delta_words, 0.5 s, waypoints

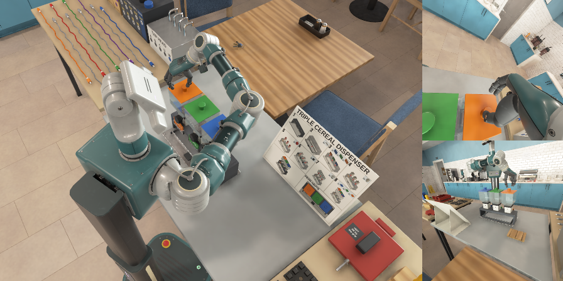R -126 969 965, -4 100 3, -100 -3 -9, 45, tips 15 16 124, 24 76 125, 6 77 125, -10 40 65, -21 39 59. Base. Camera 1320, 0 82 58, 100 0 0

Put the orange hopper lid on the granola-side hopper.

R left 69 up 30 near 50 tipaway 0 open 25t500488500i500513500m500513500r500500501l500500501 B500500500
